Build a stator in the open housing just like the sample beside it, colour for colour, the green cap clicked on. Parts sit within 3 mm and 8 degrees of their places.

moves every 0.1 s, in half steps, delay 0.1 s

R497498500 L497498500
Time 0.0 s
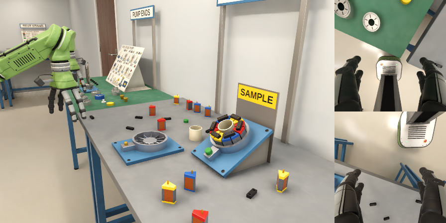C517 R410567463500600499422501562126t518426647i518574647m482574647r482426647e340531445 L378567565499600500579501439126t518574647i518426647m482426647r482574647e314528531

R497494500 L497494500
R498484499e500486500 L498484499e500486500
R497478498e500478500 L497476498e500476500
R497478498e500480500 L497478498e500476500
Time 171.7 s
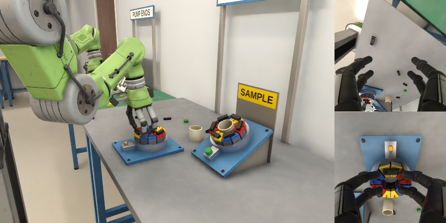C517 R480574444511599505452501588042t518471631i518530631m482526630r482474630e452529368 L423568530522596481564501577079t519552647i518457645m482456645r482547647e405512466

R571452496499486502500 L460562449490542493500t500491497i500512487m500512487r500487485
R596458497499480502500t500501500 L467556457493530495500t500491494i500511492m500511492r500489487
R608466493497476500500 L476544468497520498500t500491490i500510496m500510496r500490491
R612470491497474500500 L487536476498510499500t500490488i500506499m500506499r500490497
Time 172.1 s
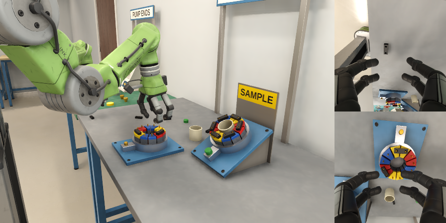C517 R496565444509599506442501581040t518472631i518528631m482527630r482473630e456525376 L415581521521593469582501558053t519540642i518472631m482472631r482531632e404513464

R608470483498472499500e541470536 L494522488t500489490i500506500m500506500r500494500
R604468471500470500500 Lt500491494i500505500m500505500r500495500
R597470453498470499500 Lt500493498r500495500
R591470437498472499500 Lt500493499
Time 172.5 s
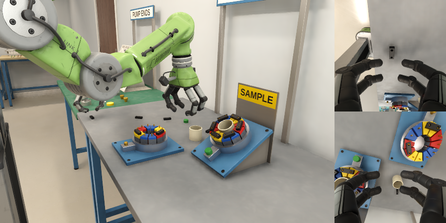C517 R519559440506600507426500567040t518472631i518528631m482527630r482473630e464519382 L414585519520593468583501555033t519528631i518479631m482479631r482523631e404514463

R581474420498474499500
R569478409498474499500 Lt500496500i500501500
R557482403498476499500 Lt500500499i500502499m500502499r500498499
R547482396498480499500 Lt500497498i500508497m500507497r500493497
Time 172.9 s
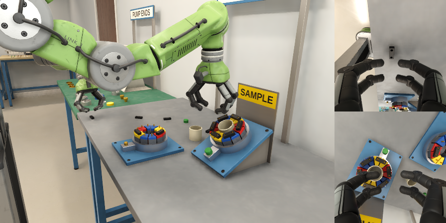C517 R535554424505600507415500552040t518472631i518528631m482527630r482473630e469514380 L414585519520593468583501555025t519521631i518480631m482480631r482520631e404514463

R542482392500484497500 Lt500500499i500501500m500501500r500499500
R539486390500486497500 Lt500496499i500504498m500504498r500495498
R536490391500488497500 L498500499500502500500t500499502i500496502m500496502r500503502
R533492388501490498500 Lt500499501m500497501r500503501
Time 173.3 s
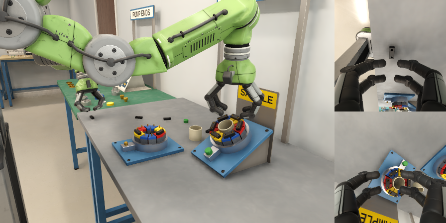C517 R544550401505599509409501542040t518472631i518528631m482527630r482473630e471511375 L414585519520593468583501555019t519519629i518484629m482484629r482516629e404514463

R527488386
R520482385500496500500
R513478384500496497500 Li500499500
R509478387500498497500
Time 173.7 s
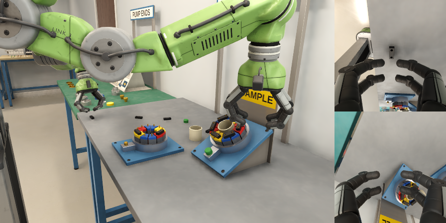C517 R550548378505599511407500537040t518472631i518528631m482527630r482473630e474508370 L414585519520593468584501555022t519519630i518481631m482481630r482519630e404514463

R505480396
R503482409500500500500e518490474
R499488426e516498477
R499492443
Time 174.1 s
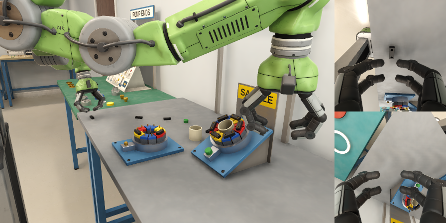C517 R552544357506599512407501536040t518472631i518528631m482527630r482473630e478505365 L414585518520593468584501555023t519519630i518480631m482481630r482519630e404515463

R498496462498500499500 L498498499
R497498483
R498498496
hold
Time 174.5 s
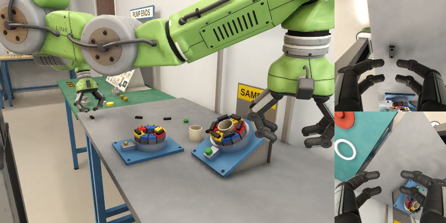C517 R552543351506599512407501536040t518472631i518528631m482527630r482473630e478505363 L414584518520593468584501555023t519519630i518480631m482481630r482519630e404515463

hold
hold
L500512500
L502524501
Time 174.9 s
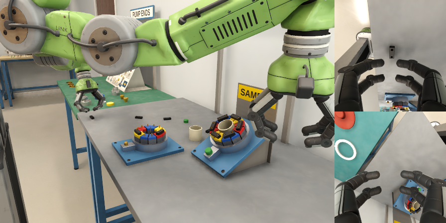C517 R552543351506599511407501536040t518472631i518528631m482527630r482473630e478505363 L414585518520593468584501555023t519519630i518480631m482481630r482519630e404515463

L500532503
L499532502
L497528500
L499522502
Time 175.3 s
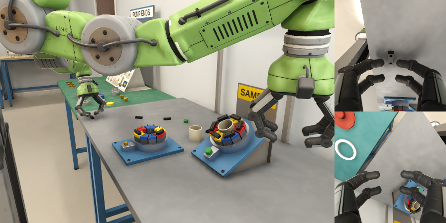C517 R552543351506599511407501536040t518472631i518528631m482527630r482473630e478505363 L415591519520593468584501555023t519519630i518480631m482481630r482519630e404518464

hold
L498506499
Lt500496501i500504501m500505500r500495500
hold
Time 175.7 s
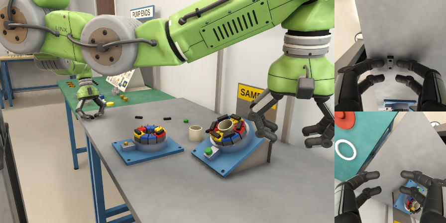C517 R552543351506599511407501536040t518472631i518528631m482527630r482473630e478505363 L415593519520593469584501555022t519519630i518481629m482481630r482519630e404518465

hold
Lt500498501i500504501m500505500r500495500
Lt500498501i500504501m500505500r500495500
Lt500498501m500505500r500495500
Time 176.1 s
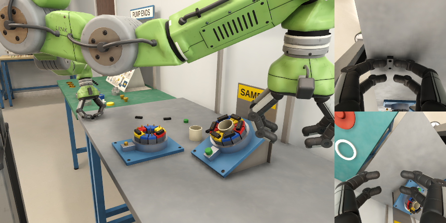C517 R552543351506599511407501536040t518472631i518528631m482527630r482473630e478505363 L415593519520593469584501555012t519514630i518486629m482487630r482513630e404518465

Lt500497501i500501501m500505500r500495500
Lt500502501i500499501m500505500r500495500
Lm500505500r500495500
L498500496t500501500i500501500m500501499r500499499
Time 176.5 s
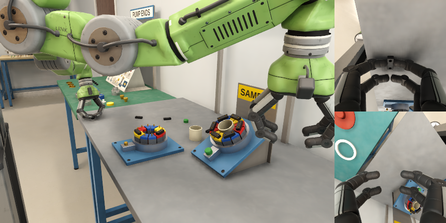C517 R552543351506599511407501536040t518472631i518528631m482527630r482473630e478505363 L415593519520593469584501555010t519513630i518487630m482493631r482507631e404518465

L498492496t500497499i500504499m500503497r500497497
L504482498t500495499i500506498m500505496r500495496
L513474502t500496499i500504498m500504498r500496498
L531472508t500498499i500503499m500502499r500498499
